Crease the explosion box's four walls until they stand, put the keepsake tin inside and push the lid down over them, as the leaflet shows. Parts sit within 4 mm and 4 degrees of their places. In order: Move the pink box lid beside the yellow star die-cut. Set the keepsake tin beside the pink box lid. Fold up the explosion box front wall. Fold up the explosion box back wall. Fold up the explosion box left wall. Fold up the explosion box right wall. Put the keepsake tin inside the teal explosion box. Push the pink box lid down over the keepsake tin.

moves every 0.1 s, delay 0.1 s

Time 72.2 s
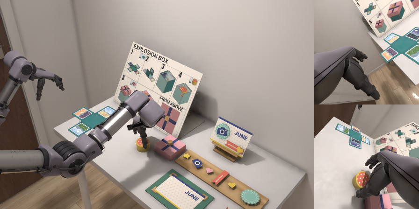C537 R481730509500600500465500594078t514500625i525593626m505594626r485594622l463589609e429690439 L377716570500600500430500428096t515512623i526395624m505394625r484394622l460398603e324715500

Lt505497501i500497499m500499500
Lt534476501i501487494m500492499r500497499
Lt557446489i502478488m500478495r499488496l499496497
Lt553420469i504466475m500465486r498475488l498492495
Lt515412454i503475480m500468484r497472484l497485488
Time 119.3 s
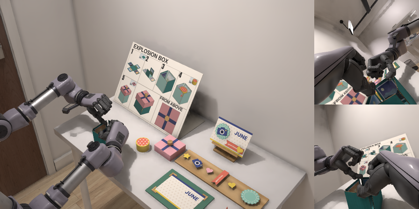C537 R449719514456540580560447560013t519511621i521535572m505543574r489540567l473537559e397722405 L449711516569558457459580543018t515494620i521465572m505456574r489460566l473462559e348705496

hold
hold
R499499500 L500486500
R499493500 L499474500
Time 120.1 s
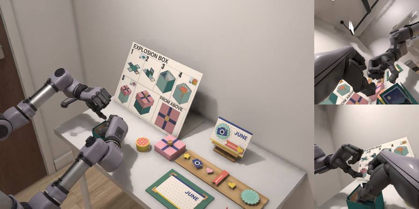C537 R448712514456540580560447560017t515507620i521535572m505543574r489540567l473537559e397722407 L449704516569558457459580543018t515494620i521465572m505456574r489460566l473462559e348704496

hold
hold
B500500501
B496500511
B488499528
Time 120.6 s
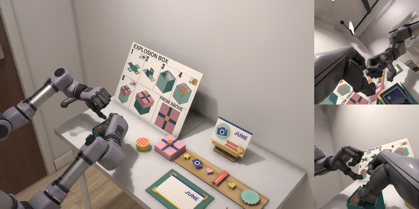C537 R448711515455540580560447560018t515507620i521535572m505543574r489540567l473537559e398722407 L449704516569558457459580543018t515494620i521465572m505456574r489460566l473462560e348704496

B480498546
B476498555
R499501499 B477498554
L501500500 B482498543
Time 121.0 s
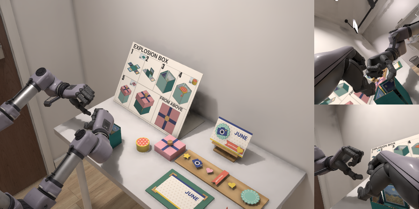C537 R430711523445540573551447568018t515507620i521535572m505543574r489540567l473537559e394722409 L430704524574558466453580537018t515494620i521465572m505456574r489460566l473462560e335704492

B490499523
hold
hold
hold
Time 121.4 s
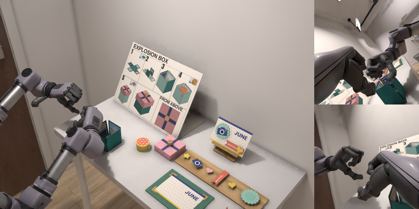C537 R420711525441540570547447571018t515507620i521535572m505543574r489540567l473537559e392722410 L421704527576558471451581534018t515494620i521465572m505456574r489460566l473462560e326704488

hold
hold
hold
hold
Rt500499500i500499505
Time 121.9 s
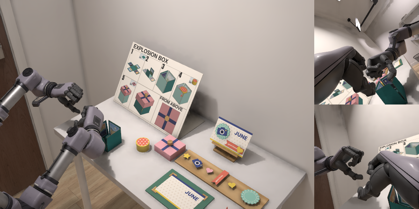C537 R421711525441540570547447570018t515507620i521535572m505543574r489540567l473537559e392722410 L421704527576558471451580534018t515494620i521465572m505456574r489460566l473462560e327704488

Rt500495502i500504529
Rt500489503i501527550
Rt500486503i505564545
Rt500488501i505562523
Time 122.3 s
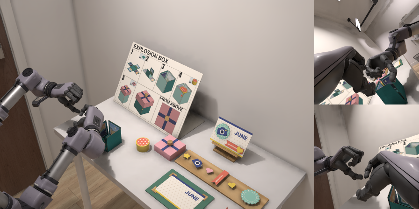C537 R421711525441540570547447570032t515499623i521548615m505543574r489540567l473537559e392722410 L421704527576558471451580534018t515494620i521465572m505456574r489460566l473462560e327704488

Ri504540502
Rt500496499i501515496
hold
hold
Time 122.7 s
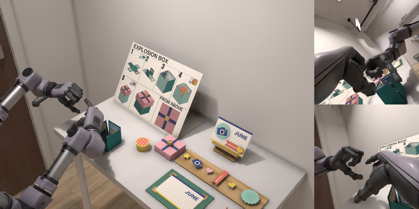C537 R421711525441540570547447570069t515489623i526602625m505543574r489540567l473537559e392722410 L421704527576558471451580534018t515494620i521465572m505456574r489460566l473462560e326704488

hold
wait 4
R510494497495499494500t500508501i499492501
R521489494491498487500t500510501i499491501
R529492493489498484500i499492501
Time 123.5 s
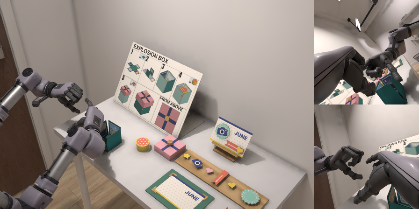C537 R422711525442544568545447572068t515489623i526603625m505543574r489540567l473537559e394722411 L421704527576558471451580534018t515494620i521465572m505456574r489460566l473462559e327704488

R532500492488498485500t500504500
R533504491488498485500t500510501i499490501m500500499r500500498
R533504491489498485500t500503500i500499500m500500501r500500499
R533506492489497484500t500506500i500496500m500500501
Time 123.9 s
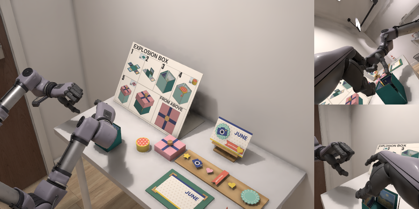C537 R436710521452567558531451582053t515500624i525593626m505543574r489540566l473537559e406718413 L421704527576558471451580534018t515494620i521465572m505456574r489460566l473462560e326704488

R532506494488497484500t500497500i500503500m500500501
R534506494488498484500i500501500
R533505493489498485500
R534506491488498484500
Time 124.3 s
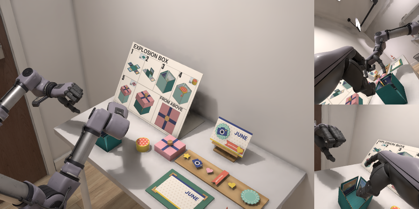C537 R451713518468584544517460590052t515501625i525592626m505543574r489540566l473537559e416712417 L421704527576558471451580534018t515494620i521465572m505456574r489460566l473462560e327704488

R533506491488498484500
R532506492489498485500
R532506493489498485500
R533507492488498484500
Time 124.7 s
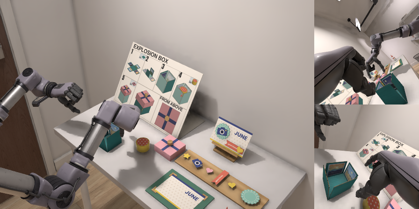C537 R466717514487595528506473596053t515500625i525592626m505543574r489540566l473537559e422707421 L421704527576558471451580534018t515494620i521465572m505456574r489460566l473462560e327704488

R532508492488498484500
R527514494488498484500
R520521496489498485500
R510525498493499490500
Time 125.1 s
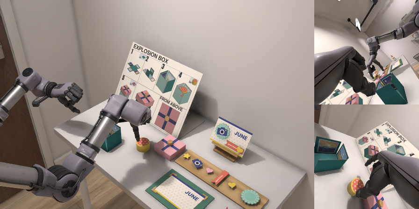C537 R480721510509599511499489599053t515500625i525592626m505543574r489540566l473537559e424702427 L421704527576558471451580534018t515494620i521465572m505456574r489460566l473462560e327704488

R503525500
R500516500
hold
hold
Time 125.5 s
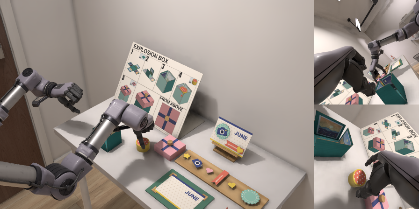C537 R483730509517598505497495600053t515500625i525592626m505543574r489540566l473537559e422702428 L421704527576558471451580534018t515494620i521465572m505456574r489460566l473462560e327704488

hold
R500510500t500501500
R500519500t500504500i500496500
R499518501t500508500i499493500
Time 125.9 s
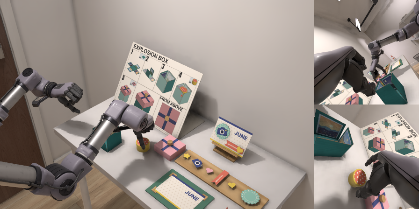C537 R483731509517598505497495600053t515500625i525592626m505543574r489540566l473537559e422703428 L421704527576558471451580534018t515494620i521465572m505456574r489460566l473462560e326704488

R499510501t500510500i499490500
R500504501t500511500i499490500
Rt500510500i499490500
Rt500509500
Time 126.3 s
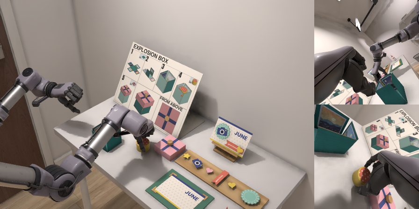C537 R483736509517598505497495600040t515509625i524584626m505543574r489540566l473537559e421704428 L421704527576558471451580534018t515494620i521465572m505456574r489460566l473462560e327704488

Rt500499500i500498500
Rt501505499i500491498m500500498r500500499l500501499
Rt501512498i499485497m500500497r500500497l500500497
Rt502517498i499484497m500500497
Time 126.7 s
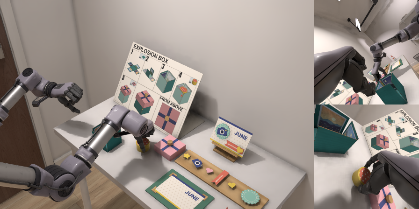C537 R483736509517598505497495600034t515512625i523579626m505543574r489540565l473537559e421704428 L421704527576558471451580534018t515494620i521465572m505456574r489460566l473462560e326704488

Rt502520497i499483497m500500497r500500497l500500498
Rm500500497r500500497l500500498
Rm500500497l500500498
Rm500500497r500500497l500500498
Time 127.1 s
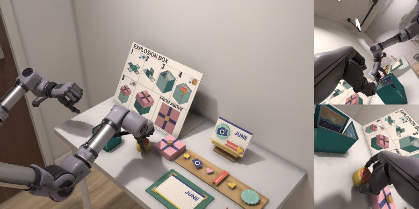C537 R483737509517598505497495600032t514514624i523577626m505544569r489540561l473538555e421704428 L421704527576558471451580534018t515494620i521465572m505456574r489460566l473462560e326704488

R501499500
Rm500500497r500501497l500501498
hold
Rm500500497r500501498l500501498
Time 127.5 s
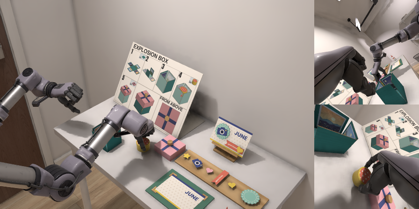C537 R483736509517598505497495600032t514514624i523577626m505544566r488541558l473538553e421703428 L421704527576558471451580534018t515494620i521465572m505456574r489460566l473462560e326704488

hold
R499488500
R499468501m500501499r500502499l500501499
R494454503
R484453504500499500500
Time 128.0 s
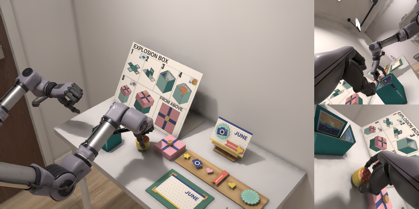C537 R483733509517598505497495600032t514514624i523577626m505544564r488541556l473539552e422703429 L421704527576558471451580534018t515494620i521465572m505456574r489460566l473462560e326704488

R470463507
R458477509
R450485511
R450487511
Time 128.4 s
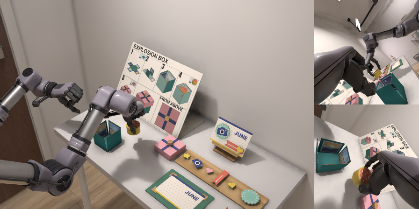C537 R472715512518598506496494600032t514514624i523577626m505545563r488543556l472540551e416703433 L421704527576558471451580534018t515494620i521465572m505456574r489460566l473462560e327704488

R452490510
R454498509
R464505507
R483508503
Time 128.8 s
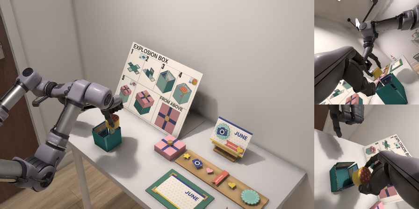C537 R451711516518598506496494600032t514514624i523577626m505545563r488543556l472540551e399706440 L421704527576558471451580534018t515494620i521465572m505456574r489460566l473462560e327704488

R497506500
hold
R500501500
hold
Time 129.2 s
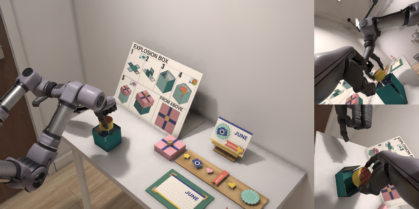C537 R447713517517598506496495600032t514514624i523577626m505545563r488543556l472540551e394707441 L421704527576558471451580534018t515494620i521465572m505456574r489460566l473462560e327704488

Rt504518498i498482497l500501500
R499505501
R498513503
R498523503
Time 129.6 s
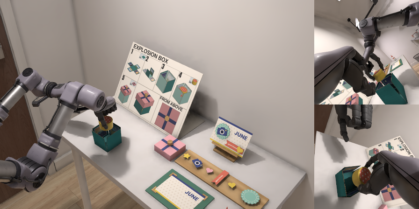C537 R447714517517598506496495600032t515514624i523577626m505545563r488543556l472540551e394707441 L421704527576558471451580534018t515494620i521465572m505456574r489460566l473462560e326704488

R499529502
R500532500
R500532501
R500528501
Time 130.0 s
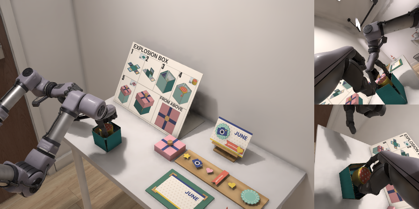C537 R446724518517598506496495600032t515514624i523577626m505545563r488543556l472540551e392710437 L421704527576558471451580534018t515494620i521465572m505456574r489460566l473462560e326704488

R500521501
R499515500
R499510499
R500505500
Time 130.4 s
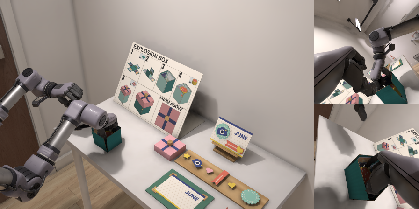C537 R446735518517598506496495600032t515514624i523577626m505545563r488543556l472540551e391712434 L421704527576558471451580534018t515494620i521465572m505456574r489460566l473462560e327704488

R500503500
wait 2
R500501499
R500500499
R501500498
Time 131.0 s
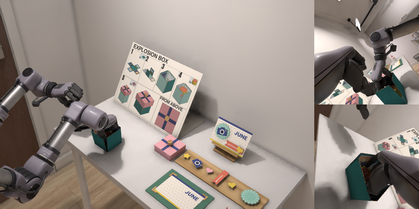C537 R446736518517598506496495600032t515514624i523577626m505545563r488543556l472540551e390713434 L421704527576558471451580534018t515494620i521465572m505456574r489460566l473462560e326704488

R502500498
R502502499
R500503500t501518497
hold
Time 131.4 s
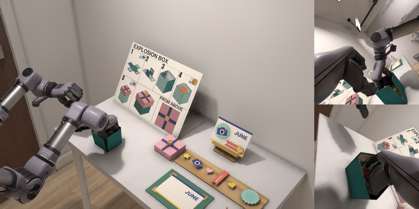C537 R447736518517598506496495600032t515514624i523577626m505545563r488543556l472540551e391713434 L421704527576558471451580534018t515494620i521465572m505456574r489460566l473462560e326704488

hold
hold
Rt501509499i499491498
Rt501500500i500499500
Ri500501500
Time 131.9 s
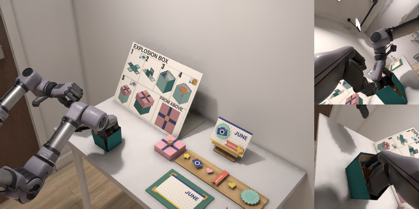C537 R447736518517598506496495600032t514514624i523577626m505545563r488543556l472540551e391713434 L421704527576558471451580534018t515494620i521465572m505456574r489460566l473462560e326704488

Rt500499500
Ri500501500
Rt500499500i500501500
Rt500495500i500505500m500500501
Rt501494500i501507500m500499505r500498504l500498504
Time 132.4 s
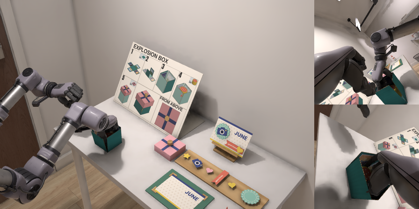C537 R446737518517598506496495600036t514511624i523580626m505545563r488543556l472540551e391713434 L421704527576558471451580534018t515494620i521465572m505456574r489460566l473462560e327704488

Rt501496500i501505500m500498507r500499505l500499504
Rm500499507r500499505l500499504
Rm500500506r500499506l500499504
Rt500501500l500499504
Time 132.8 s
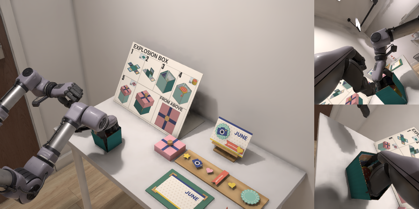C537 R446737518517598506496495600043t515507624i524586626m505543571r488542561l473539555e391713434 L421704527576558471451580534018t515494620i521465572m505456574r489460566l473462560e327704488

R501499500r500499504l500499503
R501497500m500500501r500499502
R500488500
R500475500l500500501
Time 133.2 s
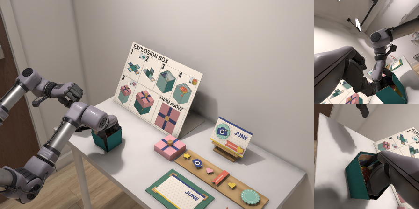C537 R447736517517598506496495600042t515507624i524586626m505543574r489540566l473538559e391713434 L421704527576558471451580534018t515494620i521465572m505456574r489460566l473462560e326704488

R500466500
R500466500
R500474500
R500488500
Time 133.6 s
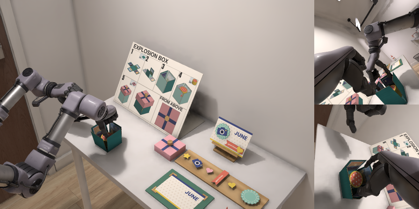C537 R447724517517598506496495600042t515507624i524586626m505543574r489540566l473538560e392710437 L421704527576558471451580534018t515494620i521465572m505456574r489460566l473462560e327704488

hold
hold
R500500500
R500498500
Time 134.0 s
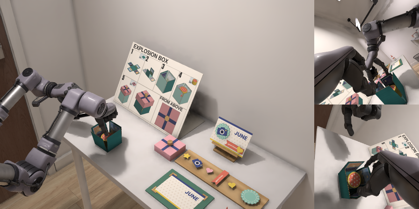C537 R447721517517598506496495600042t515507624i524586626m505543574r489540566l473538560e393709438 L421704527576558471451580534018t515494620i521465572m505456574r489460566l473462560e326704488

R500493500
R500488500
R500490500
R500496500
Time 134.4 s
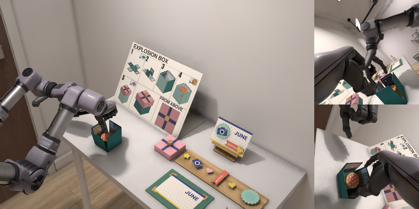C537 R447719517517598506496495600042t515507624i524586626m505543574r489540566l473538560e393709439 L421704527576558471451580534018t515494620i521465572m505456574r489460566l473462560e326704488

hold
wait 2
Rt500498500i500503500m500500504
Rt500492501i501509501m500502521
Rt500485500i501514500m500523542
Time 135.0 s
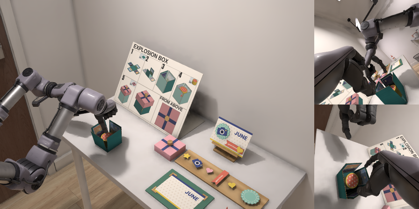C537 R447718517517598506496495600042t515507624i524586626m505543575r489540566l473538560e393708440 L421704527576558471451580534018t515494620i521465572m505456574r489460566l473462560e326704488

Rt500484499i501513499m500555545
Rt500488498i501509498m500554528
Ri501506498m500537509
Rm500518500
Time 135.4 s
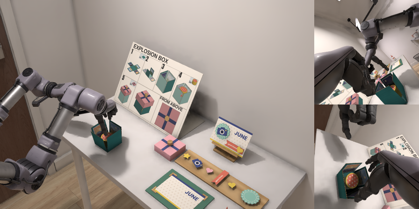C537 R447718517517598506496495600083t515491624i525601626m505578623r489540566l473538560e393708440 L421704527576558471451580534018t515494620i521465572m505456574r489460566l473462560e326704488

hold
R504500499500501500500t500502500i499494501m500498499
R523502495500504502500t500505501i499491501m500492499
R544505492500507504500t500508501i499488501m500489500
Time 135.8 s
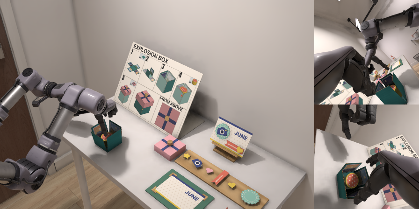C537 R447718517517598506497495600096t515488623i526604624m505605625r489540566l473538560e394708439 L421704527576558471451580534018t515494620i521465572m505456574r489460566l473462560e326704488

R556507489499508505500t500509501i499489500m500489500
R556508489499508505500t500510500i499490500m500489500
R555507490500508505500t500511500i499490500m500489500
R554506489500508504500t500511500i499490500m500489500
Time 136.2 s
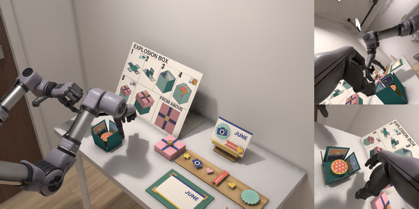C537 R467721513511599503508497600076t515499624i524589625m505590625r489540566l473538560e412705435 L421704527576558471451580534018t515494620i521465572m505456574r489460566l473462560e327704488

R554506489500508504500t500511500i499495500m500495500
R555507488499509505500t500511500i500495500m500495500
R555508489499509504500t500505500i500497500m500496500
R553507491500508503500t500504500
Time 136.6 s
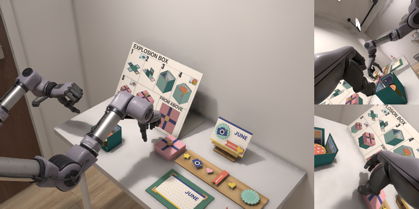C537 R490724509503600501520499598053t515512624i524580625m505581625r489540566l473538560e428695432 L421704527576558471451580534018t515494620i521465572m505456574r489460566l473462560e326704488

R543506493500505502500t500503500i500498500l500500499
R530504495t499500500i500499500l500499500
R515503497t500502500i500499500m500498500
Rt500500501m500500501
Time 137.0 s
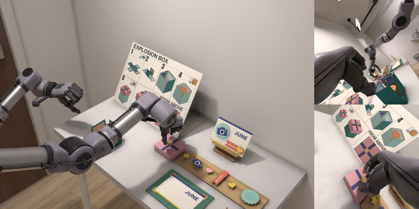C537 R508726506499600500527500596046t515516624i523577625m505577625r489540566l473538559e438680436 L421704527576558471451580534018t515494620i521465572m505456574r489460566l473462559e327704488

Rt501500500m500501500
Rm500501500
hold
hold
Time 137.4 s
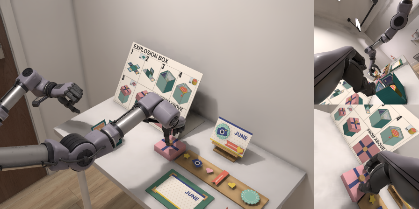C537 R509726505500600500527500596046t516516624i523577625m505577625r489540566l473537560e439679436 L421704527576558471451580534018t515494620i521465572m505456574r489460566l473462560e326704488

R499508501t499504500i500497500m500496500
R499516501t499507500i499493500m500493500
R499516501t500510500i499490500m500490500
R500510500t500511500i499489500m500489500
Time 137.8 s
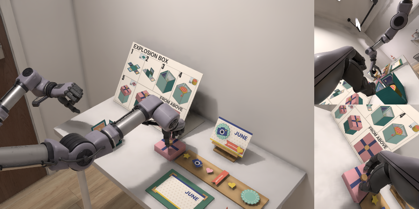C537 R509731505500600500527500596036t515521624i523572625m505572625r489540566l473537560e438679437 L421704527576558471451580534018t515494620i521465572m505456574r489460566l473462560e327704488

R500504500t500511500i499489500m500489500
Rt500510500i500495500m500495500
Rt500503500i500495500m500495500
Rt501504498i500497499m500496498
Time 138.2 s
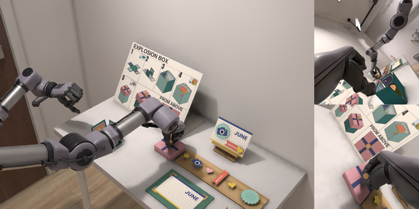C537 R509732506500600500527500596016t515531625i522562626m505563626r489540566l473537560e438679437 L421704527576558471451580534018t515494620i521465572m505456574r489460566l473462560e327704488

Rt502514495i499492497m500491496r500500498l500500498
Rt503525490i499488495m500488494r500500497l500500497
Rt503527489i499488495m500488494
Ri499487495m500487494r500500497l500500497
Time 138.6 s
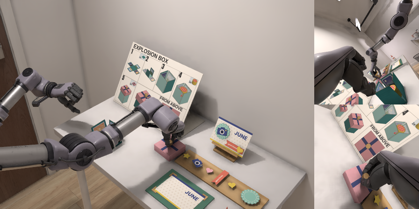C537 R509732506500600500527500596013t515532624i522560625m505561625r489540564l473537557e438679437 L421704527576558471451580534018t515494620i521465572m505456574r489460566l473462560e326704488

R499497500t502526490r500500497
R491483501501500500500m500486494l500500498
R481468502503499500500r500500497l500500498
R466467504503499500500
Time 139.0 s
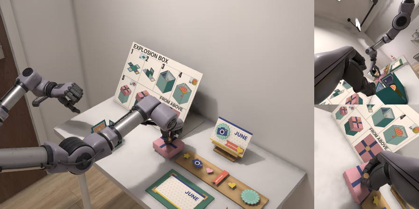C537 R507727506500600501527499596013t515532624i522560625m505561625r489540560l473537555e437682435 L421704527576558471451580534018t515494620i521465572m505456574r489460566l473462560e327704488

R455474505503499501500r500501497l500501498
R448478505503498501500
R449479504503498501500
R449478505503498501500r500501499l500501499
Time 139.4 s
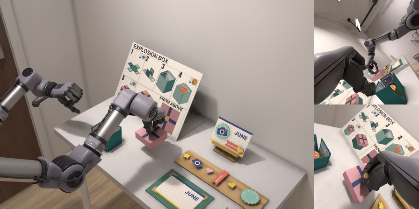C537 R491717507501600505525495597013t515533624i522560625m505561625r488541557l473538553e429695430 L421704527576558471451580534018t515494620i521465572m505456574r489460566l473462560e327704488

R449479505503498501500
R448479505503498501500
R448479505503499501500r500501499l500501499
R449480505503499501500
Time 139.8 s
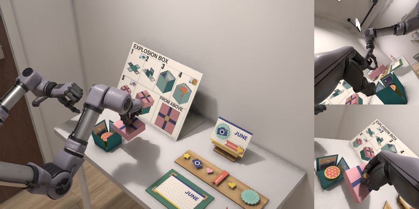C537 R467707509501599511523489597013t515533624i522560625m505561625r488542556l473539552e418704431 L421704527576558471451580534018t515494620i521465572m505456574r489460566l473462560e327704488

R450484504502498501500
R457499504502498501500
R466513504502498501500
R481517503502499501500
